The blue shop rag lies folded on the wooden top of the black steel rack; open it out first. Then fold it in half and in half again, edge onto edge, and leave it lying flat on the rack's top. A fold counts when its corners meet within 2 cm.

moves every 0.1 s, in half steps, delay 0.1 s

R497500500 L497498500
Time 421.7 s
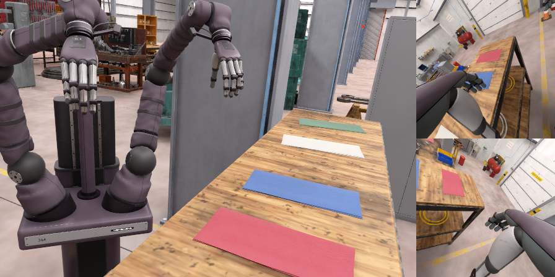C518 R433546443500600500533500405114t515476637i521609641m504609641r487610636l472611618e346537495 L514544510500600500467500595114t515524637i521391641m504391641r487390636l472389618e454546582

Lm500502500
Li498500500m500520499r500512501l500503502
Li496500500m500553482r501549491l498528508
Li495500500m502566459r502571464l501567494
Li496500500m503550444r504560438l505576460
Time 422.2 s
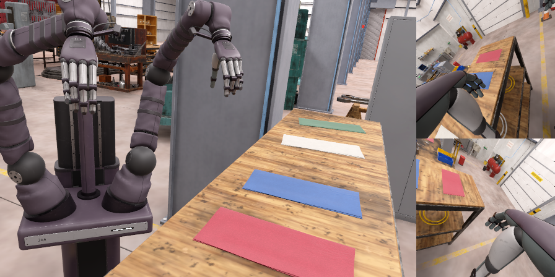C518 R433546443500600500533500405114t515476637i521609641m504609641r487610636l472611618e346537495 L514544510500600500467500594092t515525637i517391641m504443622r489439625l470422626e454546582

Lr503529451l507546439
Lr501506471l504513453
Lm500500494r500500490l502498483
Lm500500498l501499495
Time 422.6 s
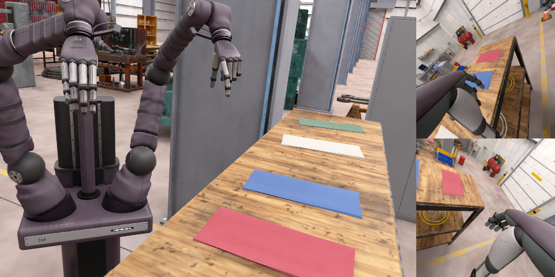C518 R433546443500600500533500405114t515476637i521609641m504609641r487610636l472611618e346537495 L514544510500600500467500594082t515525637i515391641m507465581r491468572l477469566e454546582

Rm500498500 Ll501499497
Ri498500500m500476498r500488501l500497502 Ll500499497
Ri496500500m501443479r501451491l498472508
Ri495500500m502433452r502429464l501433494
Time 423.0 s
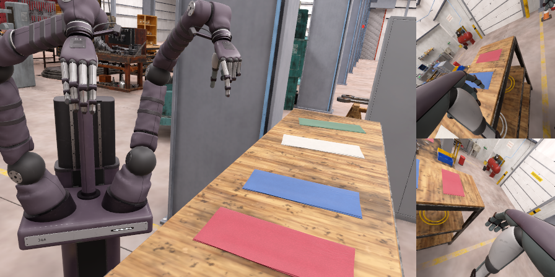C518 R433546443500600500533500405105t515476637i519609641m504581637r488592636l471603622e346537495 L514544510500600500467500594082t515525637i515391641m507465580r491468570l478468563e454546582

Ri496500500m502454446r504440438l505424460
Rm502482463r503471451l507454439
Rl504487453
Rm500499495r500499492l502502483
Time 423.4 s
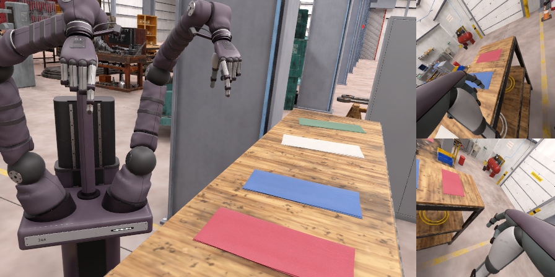C518 R433546443500600500533500405082t515475637i515609641m506535583r491532578l477529574e346537495 L514544510500600500467500594082t515525637i515391641m507465580r491468570l478468563e454546582

Rt500501500i500499500r500500493l501501494 Lt500499500i500501500
R506500501497496500500t500511502i500488500 L504502495500502497500t500489502i500512500
R517502503494488499500t500513502i500488500 L512504486499504496500t500487502i500512500
R532506507490480500500t500515502i500488500 L522506475500506493500t500485502i500512500
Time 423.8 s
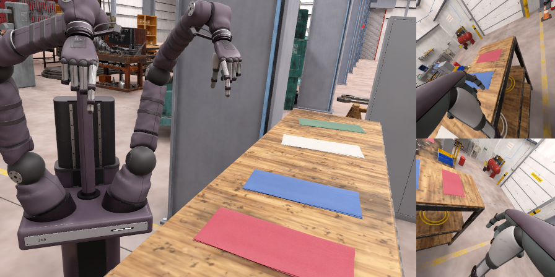C518 R433546443500600499534499406073t515480638i515602641m506535580r492532570l478531563e346537495 L514544510501600500468500595073t515520638i515398641m507465580r491468570l478468563e454546582

R542508507488474501500i500488500 L527510466499508491500i500512500
R552512508484468502500i500488500 L534512459499510488500i500512500
R557514509483464500500i500488500 L539514455501512487500i500512500
R561514511483460500500t500504498i500488500 L543514450500512486500t500496498i500512500
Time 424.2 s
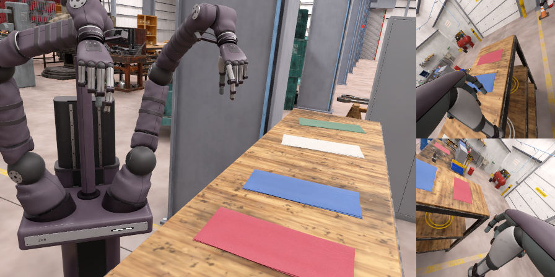C518 R442548444500600491550492414052t515493641i515587641m506535580r492532570l478531562e347537495 L520546504506600499473502596052t515507641i515413641m507465580r491468570l478468563e457545579

R563514509483460500500t500509499i500489500 L545514449500512486500t500490499i500511500
R563514509482458498500t500511500i500495500 L545514449498512484500t500489500i500505500
R563516509482458498500t500511500i500497500 L543514450498514484500t500489500i500503500
R563516509483458500500t499500500i500497499 L543516450498514484500t500500501i500503499m500500499
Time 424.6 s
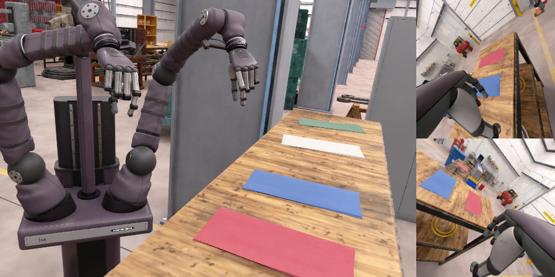C518 R454551445504598480570483431038t515502640i515576641m506535580r492532570l478531562e349537495 L529549494515599499481504598037t515497640i515424641m507465580r491468570l478468563e462544574

R563514509483460500500t500504500i500490498m500500497r500501498l500501498 L543516450500514486500t500496500i500510498m500500497r500500497l500500498
R563514509483460500500t500501500i500499500m500500499r500501500l500501500 L545516449500512486500t500499499i500501500m499500500r501500500l500501500
R563514509482458498500t500503500i500503501l500500501 L545516449498512487500t500496499i500497501m500500501l500500501
R560516509482458498500i500504501r500500501 L543516450497512485500i500498501r500500501l500500501
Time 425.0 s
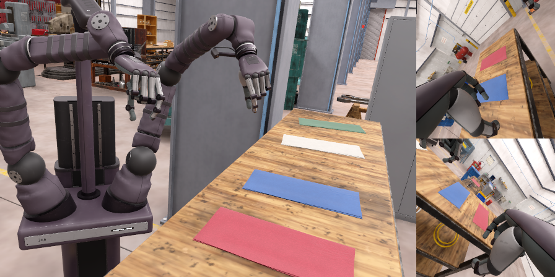C518 R468554447510595470587477457032t515507640i515572640m506535579r492533570l478532562e353537493 L540553484525597496491506599031t515493639i515428640m506465580r492468570l478469563e467543567

R560516509482460498500t500503500i500502501m500500501 L543516453498512484500t500493500i500508499m500500498r499500498l500499498
R560516509482460498500i500501500 L543516453498512484500t500500501i500499500m500499500r499500500l500500499
R560516509480460499500t500502500 L544516452500514486500t500500501m500500501
R559516507480460499500 L543516450500514486500t500502500m500500501l500500501
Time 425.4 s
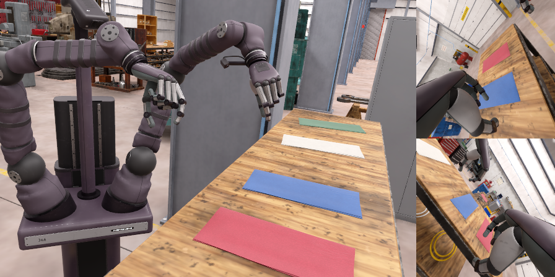C518 R480557448519591462595473483030t515509640i515575641m506535580r492533570l478532563e357538491 L549556475533594493500507600029t515491640i515428640m507465580r491468570l478468562e471542560

R560518509483458500500 L543516450498512484500l500500501
R562518508483458500500 L543518450498512484500
R562518508484458502500 L544518452498512484500
R562520508481460501500 L544520452500514486500
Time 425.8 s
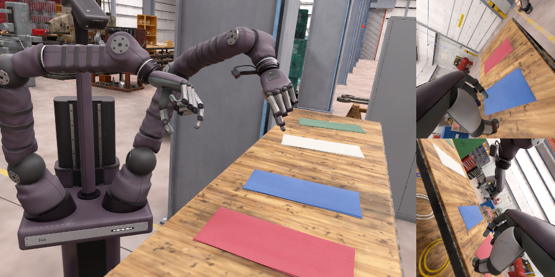C518 R493560449529586458596474512030t515509640i515575641m506535580r492533570l478532563e364539487 L558559465541591490508507599030t515491640i515426641m506465580r491468570l478468563e475542552

R561520506481460501500 L544522452500514486500
R560522509483460500500 L544522452500512486500
R559520507482458498500 L543522453498512484500
R559522507482458498500 L544522454497512485500
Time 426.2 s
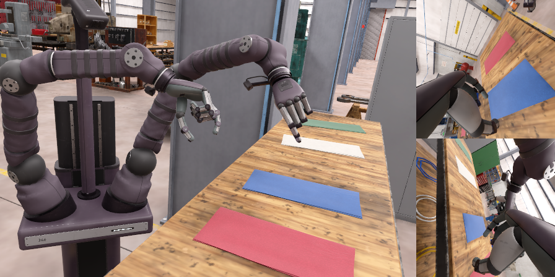C518 R505564450539582457589477539030t515509640i515575641m506535580r492533570l478532563e372543480 L567563456548587486517506598030t515491640i515426641m506465580r491468570l478468563e479543543

R556522507483458497500 L542522456497514485500
R556522507483460497500 L542522456498512487500
R555524505480460497500 L541524454500512486500
R558524506480460497500 L543524453500512486500
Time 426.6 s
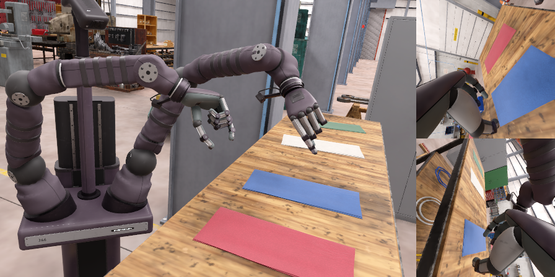C518 R515568451549577460578481560030t515509640i515575641m506535580r492533570l478532563e379548474 L574567448553583482525505597030t515491640i515426641m506465580r491468570l478468563e483544536

R558526506479460495500 L544526454500514486500
R558526506479460495500 L544526454498514487500
R558526506479462495500 L542526456498512487500
R553524506479464495500 L539524458498510487500
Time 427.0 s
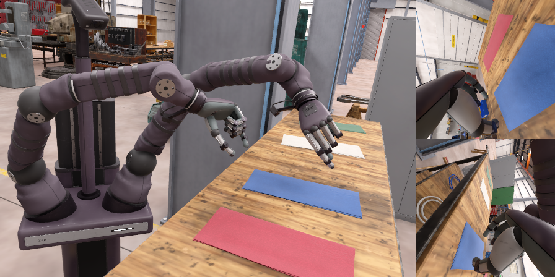C518 R529573452562570464558490581030t515509640i515575641m506535580r492533570l478532563e394559465 L584573438559577476534503594030t515491640i515426641m506465580r491468570l478468563e490550524

R548524505481468494500 L535524463498510487500
R538520505484474494500 L527520469499508488500
R530516504488480494500 L522514475499508491500
R520510503492486496500 L513508484
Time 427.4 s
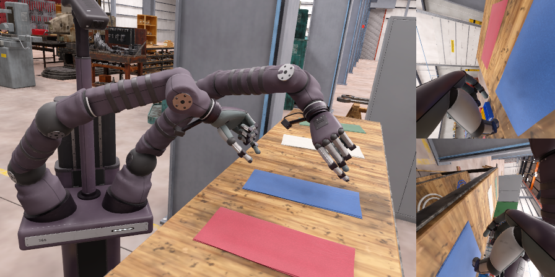C518 R537576453569565469543497590030t515509640i515575641m506535580r492533570l478532563e402565464 L590577432563573473538501592030t515491640i515426641m506465580r491468570l478468563e493553519

hold
hold
L497496502499500498500
hold
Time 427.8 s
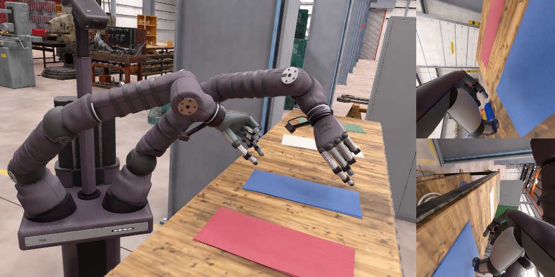C518 R539577453572563470539499592030t515509640i515575641m506535580r492533570l478532563e406568464 L592577430563572472540501592030t515491640i515426641m506465580r491468570l478468563e495555516

hold
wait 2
R495498503
R493496505 L492494503
R492496503
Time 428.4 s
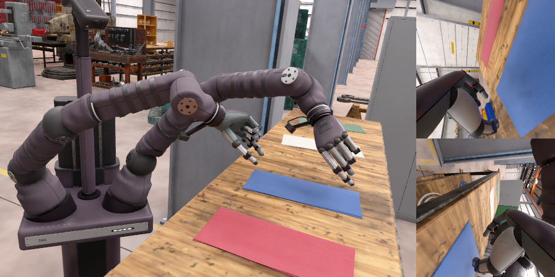C518 R539577453572563470539499592030t515509640i515575641m506535580r492533570l478532563e405568464 L592577430563572472540501592030t515491640i515426641m506465580r491468570l478468563e495555517

L492494503
hold
hold
R500506503501500504500 L501506502
R503514500503500508500 L507516500500500497500
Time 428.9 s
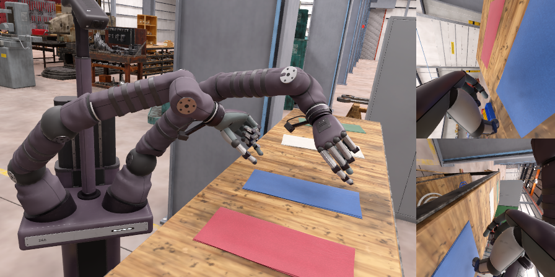C518 R538577453572563470539499592030t515509640i515575641m506535580r492533570l478532563e405568464 L591577430563572472540501592030t515491640i515426641m506465580r491468570l478468563e495555517

R506526501502498510500 L510530498
R506534501504498512500 L510536498
R503538500 L506538498499500498500
R500538500 L503538500
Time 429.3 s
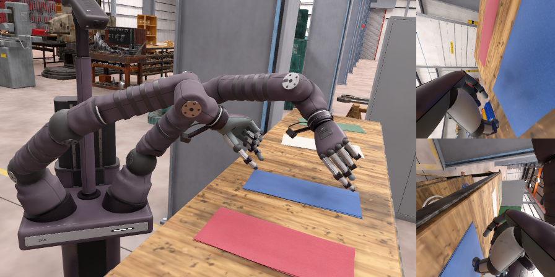C518 R540582453568568472539499592030t515509640i515575641m506535580r492533570l478532563e410571466 L594582430564571472540500592030t515491640i515426641m506465580r491468570l478468563e496555517

R497534502501500502500 L498532501
R494528502 L497528502
R497522502 L497520502
R497516502 L497516502
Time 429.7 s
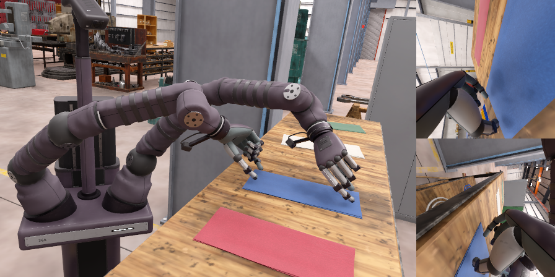C518 R540589453566570473538499592030t515509640i515575641m506535580r492533570l478532563e409572463 L594589429565571472540500592030t515491640i515426641m506465580r491468570l478468563e496555518

hold
R496502501
hold
Ri500499500
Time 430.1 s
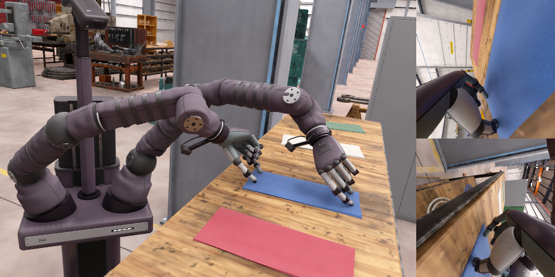C518 R540591453567569473539499592030t514510640i515575641m506535580r492533570l478532563e408572463 L594591430565571472540500592030t515491640i515426641m506465580r491468570l478468563e496555518

Rt501500500
Rt501503500i500495500 Lt501495500i500505500
R498500504 L498500504
R499500506t501503500i500495500 L499498506i500505500
R500500507t501503500i500495500 L500498507i500505500
R500500507i500495500 L500498507i500505500
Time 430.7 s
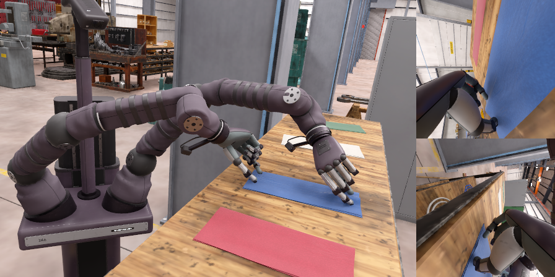C518 R540591453567569473539499592026t514512640i515570641m506535580r492533570l478532563e408572463 L594591430565571472540500592024t514487640i515430641m506465580r491468570l478468563e496555519

R499500508i500495500 L500498507i500505500
R500500510t501504500i500495500 L501498509t500496500i500505500
R500500510i500495500 L501500509i500505500
R501500509t501505500i500494500 L501500509t500496500i500506500
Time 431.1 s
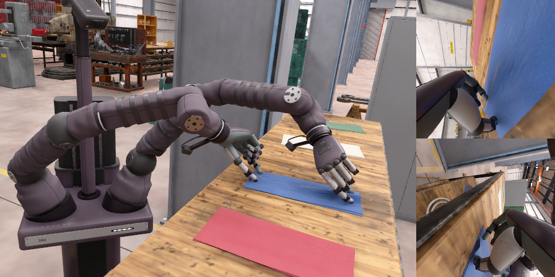C518 R540591454567570473539499592022t514513640i515565641m506535580r492533570l478532563e408572463 L595591431564571472540500592020t514485639i515435641m506465580r491468570l478468563e496555519

R501500509t501505500i500494500 L499498508t501496500i500506500
R500500510t501505500i500494500 L499498508t501496500i500506500
R500500510t502505500i501493500 L501498509t501495500i501507499
R500500510t502506500i501493500 L501500509t501495500i501507499
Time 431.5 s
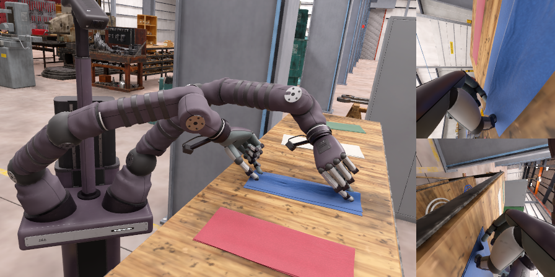C518 R541591456567570473539499592015t513517640i514560641m506535580r492533570l478532563e409572464 L595591432565571471540500592012t514480640i515441641m506465579r491468570l478468563e496555520

R501500509t502506500i501492499 L501500509t500495500i500507499
R501500509t501506500i500492499 L500500507t501495500
R500500510t501506500i500492499 L500500507t501495500i500505500
R500502510t502507499i500493499 L500498507t501495500i500505500
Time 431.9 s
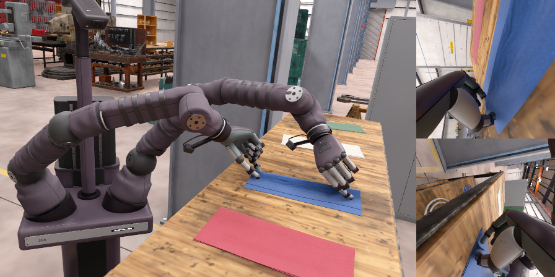C518 R541590457567569473539499592007t513522640i515552641m506535580r492533570l478532563e409572465 L596591433565571472540500592004t514475640i515447640m507465579r491468570l478468563e496555520

Rt502507499i500493499 Lt500495500i500505500
R498500504t501506500i500494500 Lt500495500i500506500
Ri501494500 Lt501494500i501506500
Rt501505500 Lt501494500i501506500
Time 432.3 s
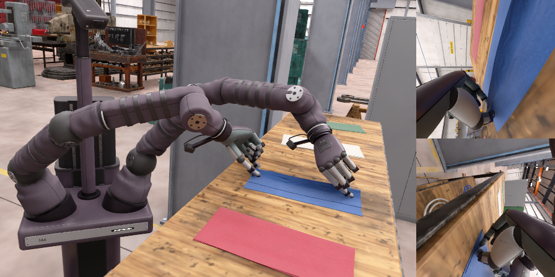C518 R542591458567569473539499592000t514528640i515547642m506535580r492533570l478532563e409572465 L596591434564571472540500592000t514471640i515451641m507465580r491468570l478468563e496555520

Rt501507500 Lt501493499i501503499
Rt501508499 Lt500495499
Rt501506499i501492497 Lt501490497i502511495m500500499r500500499l500500499
Rt502514496i503484493m500500497r500500498l500501498 Lt502483495i503519492m500500496r500500496l500500497
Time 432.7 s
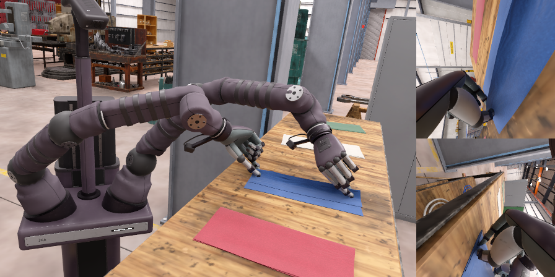C518 R542590458567569473539499592000t514529641i515547643m506535580r492533570l478532563e409572465 L596590434565571472540500592000t515468640i515452642m506465580r491468570l478468563e496555520

Rt502521493i504478489m500500496r500500496l500500497 Lt502478492i504525488
Rt503524492i505476487m500500496l500500497 Li504524488m500500496r500500496l500500497
Rt502523492m500500496r500500496l500500497 Lm500500496r500499496l500499497e508502511
Rm500500496r500501496l500501497 Lm500500496l500499497
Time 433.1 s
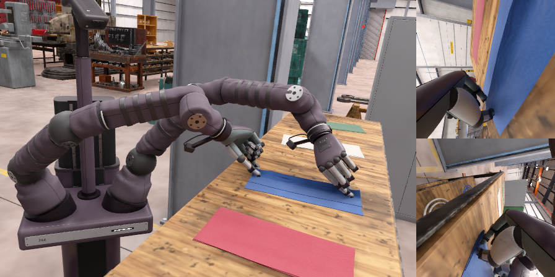C518 R542590457567569473539499592000t514530640i515545642m506535576r492533566l478532560e409572465 L596590434565571471540500592000t515468640i515453642m507465575r491468565l478468559e497555521

Rm500500496l500501497 Lm500500496r500499497l500499497e513504518
R497498502m500500496r500501497l500501497 L497498502m500500496r500499497l500499497
R498488504m500500496r499501497l500501497 L498486504m500500496r500499497l500499497e509506513
R497474507499500498500m500500496r499501497l500501497 L498472504m500499496r500499497l500499497
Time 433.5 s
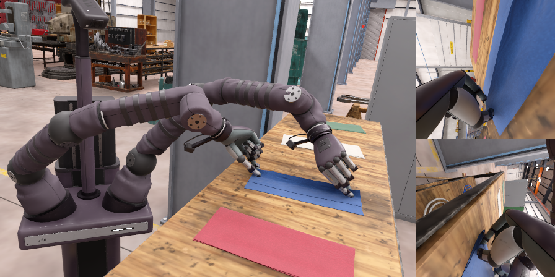C518 R542590457567569473539499592000t514530640i515544642m506535572r492534562l478533556e409572465 L596590434565571472540500592000t515468640i515453642m507464571r491466562l478467556e498555523

R495454511498502497500m500501496r500501497l499501497 L497452507m500499497r500499497
R493438515498502494500r500501498 L494436512m500499497r500498498l499499498
R492426523499502491500m500501497r500502498l499501499 L491424519499500498500m500499498l499499499
R492416530496500488500m500501498l500501499 L492414527l499498499
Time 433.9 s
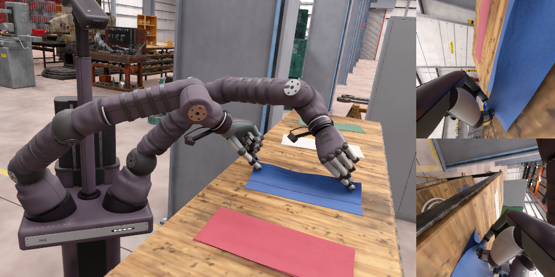C518 R542582459568568472539499592000t514530640i515544642m507537567r491535558l477534553e410569469 L596582435564571472540500592000t515468640i515453642m507463566r491464558l477466552e498555524

R491408543497502485500 L491406536498502497500l500499500
R491402553496502483500 L489400544
R491402560497502482500 L491398553498502497500
R491404567497502482500 L490402559497502495500
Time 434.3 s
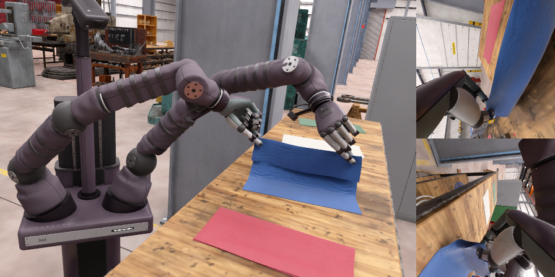C518 R541568465572562470540498592000t514530640i515544642m507538566r491537557l477535552e408565472 L595568441565570470541501591000t515468640i515453642m507462566r491464558l477464552e497555524

R491412570498504484500 L489412561497504492500
R492420572500504486500 L487420561496504491500
R491434567501502487500 L487432558496504491500
R491444560502502489500 L488444555496502491500
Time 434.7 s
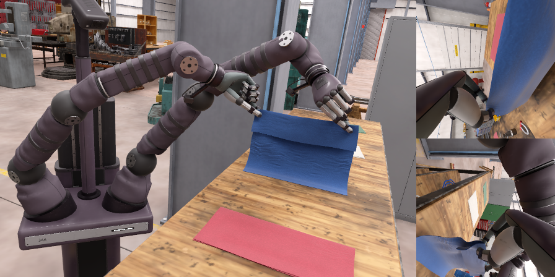C518 R540550479578554468542494591000t515530640i515544642m507538566r491537557l477535552e405558481 L594549452568566467543501590000t515468640i515453642m507462566r491464558l477464552e497553526

R492458552501502492500 L491458546497502492500
R493468542500502493500 L491468536497502495500
R496482525 L493482522498500497500
hold
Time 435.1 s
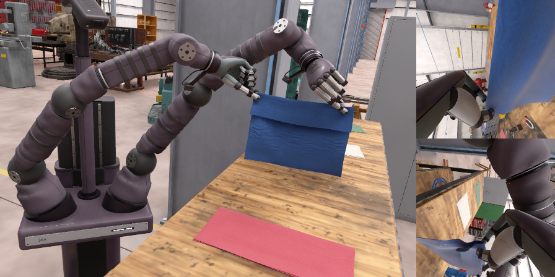C518 R540543487580550467542492590000t515530640i515544642m507538566r491537557l477535552e404556484 L593542460570562465544501590000t515468640i515453642m507462566r491464558l477464552e495552529

L495496503
R496498501
hold
hold
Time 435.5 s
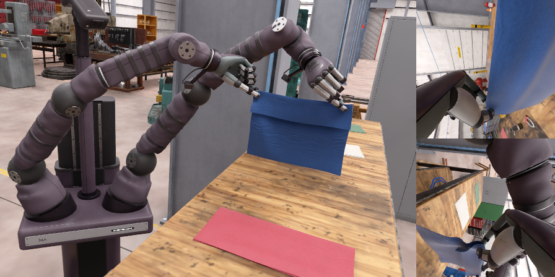C518 R540542488580549467542492590000t515530640i515544642m507538566r491537557l477535552e404556485 L593542461570562465544501590000t515468640i515453642m507462566r491464558l477464552e495551530

hold
hold
hold
hold
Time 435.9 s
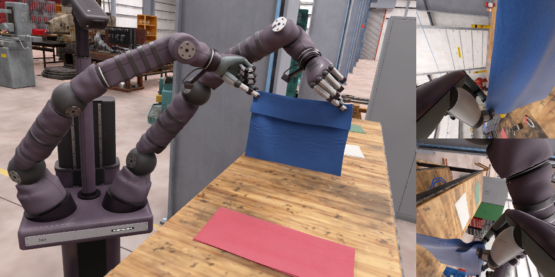C518 R540542488580549467542492590000t515530640i515544642m507538566r491537557l477535552e404556484 L593542461570562465544501590000t515468640i515453642m507462566r491464558l477464552e494551530

hold
hold
hold
hold
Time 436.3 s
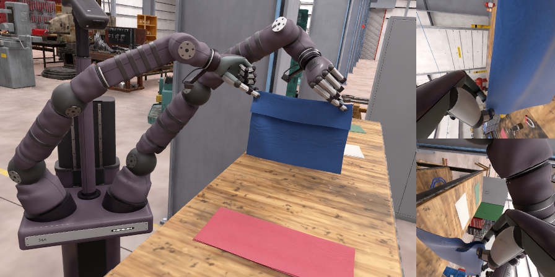C518 R540542488580549467542492590000t515530640i515544642m507538566r491537557l477535552e404556484 L593542461570562465544501590000t515468640i515453642m507462566r491464558l477464552e494551530

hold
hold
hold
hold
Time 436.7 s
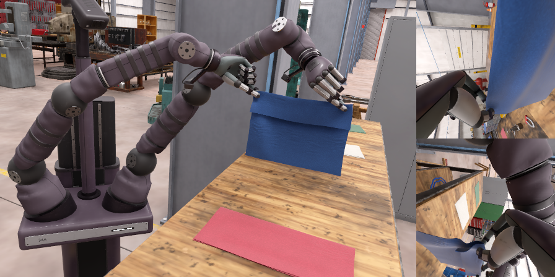C518 R540542488580549467542492590000t515530640i515544642m507538566r491537557l477535552e404556484 L593542461570562465544501590000t515468640i515453642m507462566r491464558l477464552e494551530

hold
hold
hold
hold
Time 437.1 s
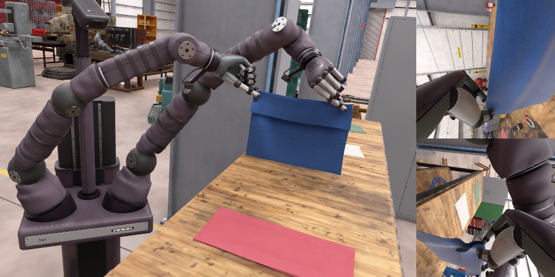C518 R540542488580549467542492590000t515530640i515544642m507538566r491537557l477535552e404556484 L593542461570562465544501590000t515468640i515453642m507462566r491464558l477464552e494551530

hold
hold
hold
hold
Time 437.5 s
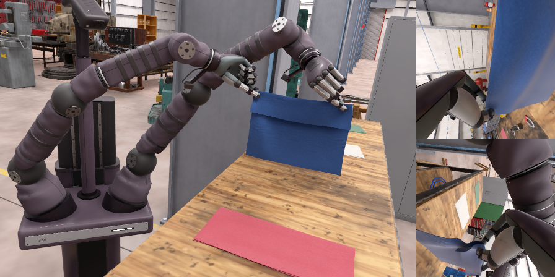C518 R540542488580549467542492590000t515530640i515544642m507538566r491537557l477535552e404556484 L593542461570562465544501590000t515468640i515453642m507462566r491464558l477464552e494551530

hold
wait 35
R491510491502500506500 L491510491502502503500
R486522480501500512500 L487522478504502509500
R480534465502500516500 L481534462505500511500
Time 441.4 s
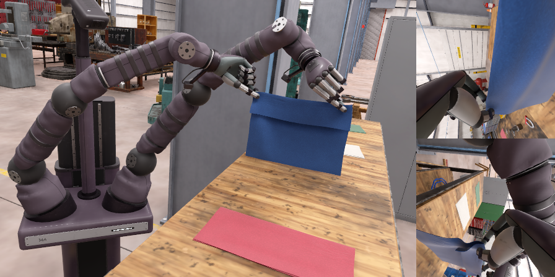C518 R539543488579551467542492590000t515530640i515544642m507538566r491537557l477535552e404556484 L592543460569563465544501590000t515468640i515454642m507462566r491464558l477464552e495551530

R477538453501500519500 L475536451505500511500
R469540441501500519500 L467538440507500510500
R463540430501500519500 L462540432506500508500
R461546424502500516500 L460548426
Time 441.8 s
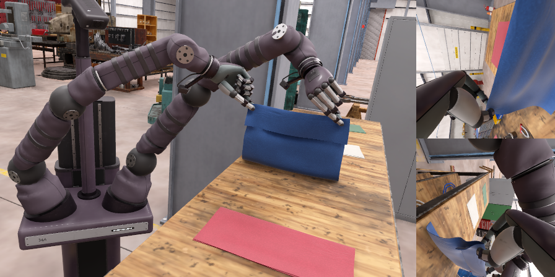C518 R535551478573560468543496590000t515530640i515544642m507538566r491537557l477535552e404557481 L588550450565569468544501590000t515468640i515454642m507462566r491464558l477464552e494552527

R461554424503500515500 L459556428502500503500
R463562433504500512500 L463562433
R467566440502500510500 L465566439
R473564451500500507500 L472566449
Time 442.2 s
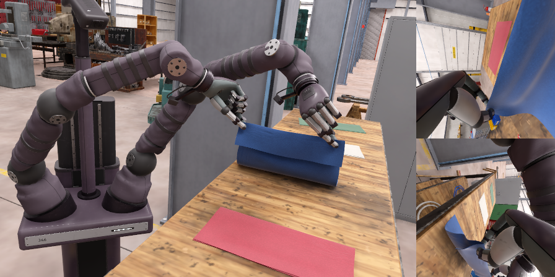C518 R529561465568567469543498590000t515530640i515544642m507538566r491537557l477535552e399558472 L581561437563571469544500590000t515468640i515454642m507462566r491464558l477464552e491550527

R477560460502500506500 L474560460
R480552468501500504500 L481552469
R484546477 L485544479
R493540497 L494538495
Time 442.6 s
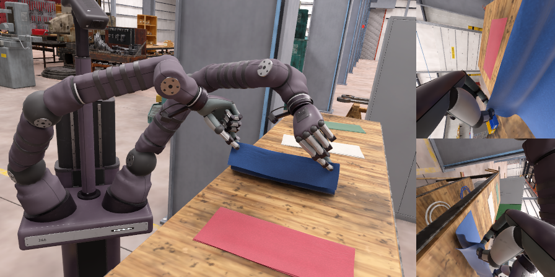C518 R525573457565569469543500590000t515530640i515544642m507538566r491537557l477535552e393559464 L578574429563571469544500590000t515468640i515454642m507462566r491464558l477464552e489548529

R503536515 L502534513
R508536529 L508536529
R508538529 L509538530
R507536524 L507536524
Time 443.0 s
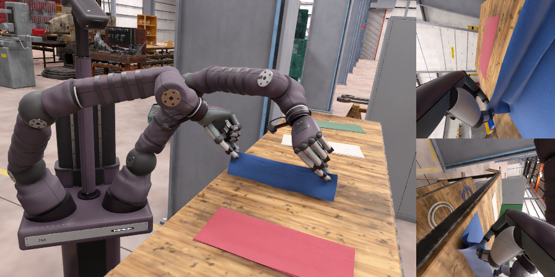C518 R526581460565569469543500590000t515530640i515544642m507538566r491537557l477535552e392559464 L579581432563571469544500590000t515468640i515454642m507462566r491464558l477464552e489548531

R504530517 L504530517
R498522504 L498522504
R491516491 L491514491
R485512479 L486510480
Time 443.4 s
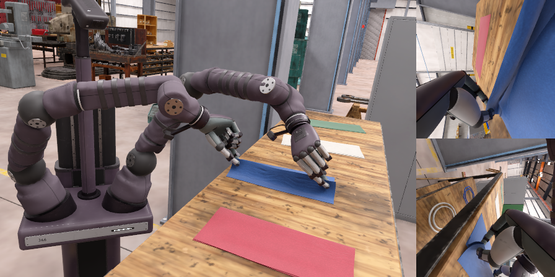C518 R527586461565569469543500590000t515530640i515544642m507538566r491537557l477535552e391559463 L579586433563571469544500590000t515468640i515454642m507462566r491464558l477464552e489548532

R482510471 L482508471
R480508468e488512476 L480508465
R479508463 L479506463
R480510468 L480508468
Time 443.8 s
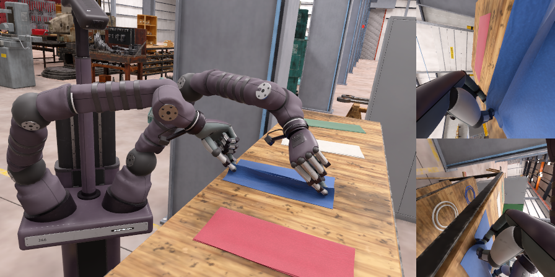C518 R524587456565569469543500590000t515530640i515544642m507538566r491537557l477535552e389559461 L577587428563571469544500590000t515468640i515454642m507462566r491464558l477464552e489548531

R483512473 L482510474
R486512480 L486514480
R491512487 L490514485
R493510493
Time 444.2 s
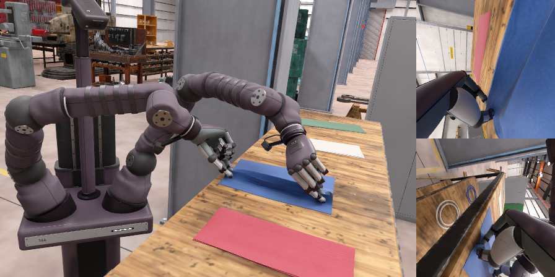C518 R522590451565569469543500590000t515530640i515544642m507538566r491537557l477535552e387561457 L575590423563571469544500590000t515468640i515454642m507462566r491464558l477464552e490549528

hold
hold
hold
R496500498i504478488 L496500498i504522488
R495500496t501511496i502491494m500500502r500498503l500499502 L495500496t501490497i501509494m500500502r500501502l500501502
